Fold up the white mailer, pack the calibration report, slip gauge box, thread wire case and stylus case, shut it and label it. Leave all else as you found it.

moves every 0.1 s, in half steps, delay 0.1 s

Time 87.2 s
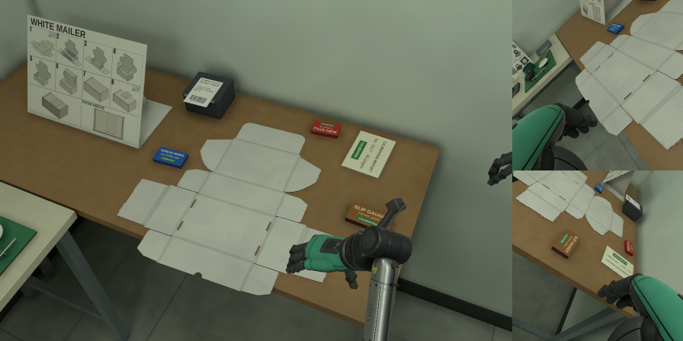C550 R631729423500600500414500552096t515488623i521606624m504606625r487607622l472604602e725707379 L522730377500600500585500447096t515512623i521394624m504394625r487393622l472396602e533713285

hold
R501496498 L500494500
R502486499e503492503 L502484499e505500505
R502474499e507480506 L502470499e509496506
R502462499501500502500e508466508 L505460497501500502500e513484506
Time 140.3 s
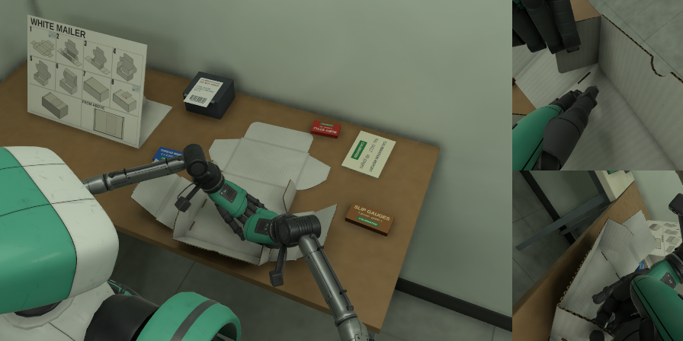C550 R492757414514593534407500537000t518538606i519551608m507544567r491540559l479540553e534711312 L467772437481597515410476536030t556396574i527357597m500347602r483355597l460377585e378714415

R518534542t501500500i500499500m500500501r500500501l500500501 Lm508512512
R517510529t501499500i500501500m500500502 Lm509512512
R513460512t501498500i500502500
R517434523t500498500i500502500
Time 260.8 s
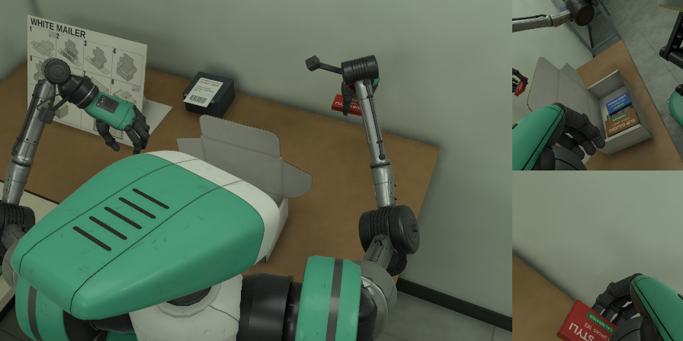C550 R545718487492600504532498595040t516521624i521576625m504576625r487575622l473573609e553712388 L416710448500600501402500521034t515477625i521429625m504429625r488428622l473426609e363709396

R500468500e489456495 L500466500e504458493
R500478500e489468495 L499478502e502468494
Re490486499 L499490502498500499500
R500500500498500499500 L500498500
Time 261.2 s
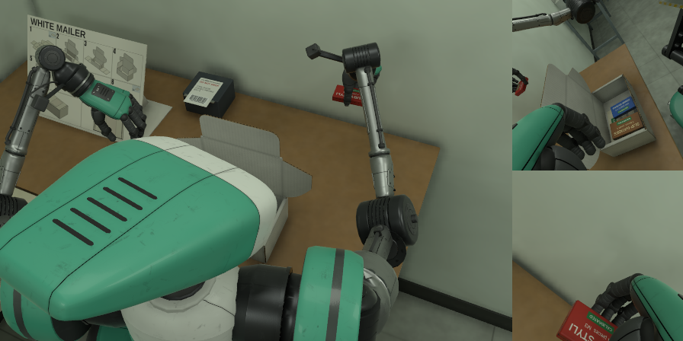C550 R545711487492600504532498595040t515521624i521575625m505576625r488575622l473573609e550703387 L416703448500600501402500521034t515477625i521429625m504429625r488428622l473426609e364700395

hold
hold
hold
R496494491502498501500
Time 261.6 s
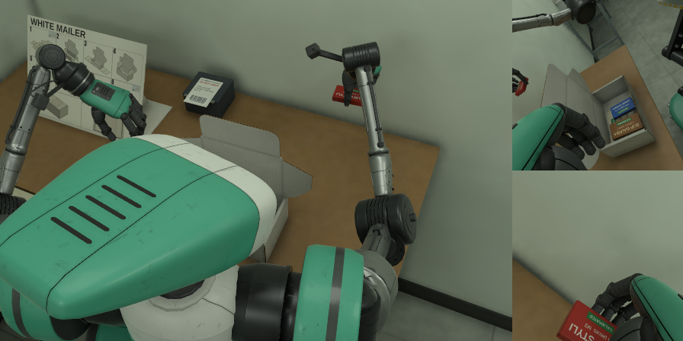C550 R545712487492600503532499595040t515521624i521575625m505576625r488575622l473573609e550703387 L416703448500600500402500521034t515477625i521429625m504429625r488428622l473426609e364700395

R482494458502484501500
R467494423500470500500t501524494
R457492404500462500500
R456490399498460499500
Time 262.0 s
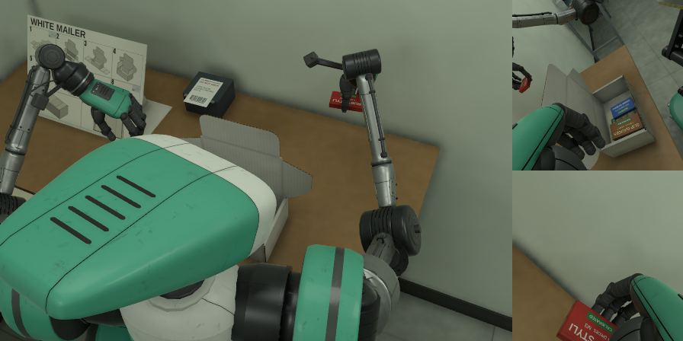C550 R541711479492600504521498598040t515521624i521575625m505576625r488575622l473573609e553708382 L416703448500600500402500521034t515477625i521429625m504429625r488428622l473426609e364700395

R456490399498460499500
R454492401498460499500
R454492401498460499500
R454492401498460499500
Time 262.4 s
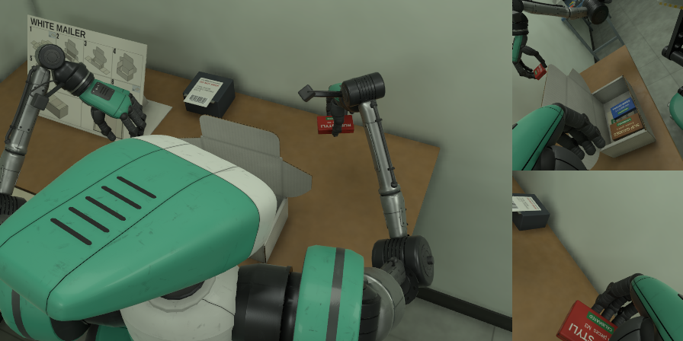C550 R532709458493600502493497600040t515521624i521575625m505576625r488575622l473573609e558717372 L416703448500600500402500521034t515477625i521429625m504429625r488428622l473426609e364700395

R456492399498462499500e523516459
R456492399498462501500e545496454
R455496403498460501500e550490453
R455504411498460499500e540490457
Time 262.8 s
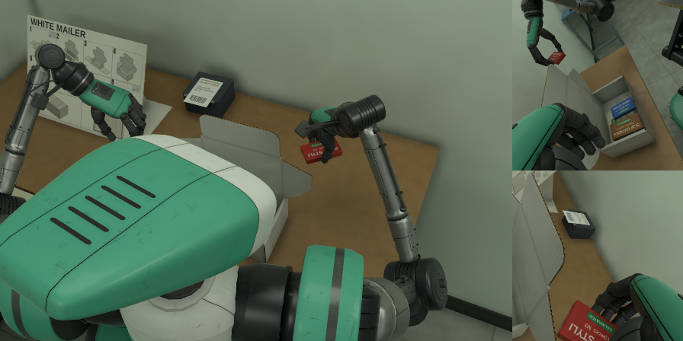C550 R522708436493600501466497594040t515521624i521575625m505576625r488575622l473573609e564720362 L416703448500600500402500521034t515477625i521429625m504429625r488428622l473426609e364700395

R452520425498462499500e532496459
R449536441498462501500e516508463
R447558457498464501500
R446574471500464500500
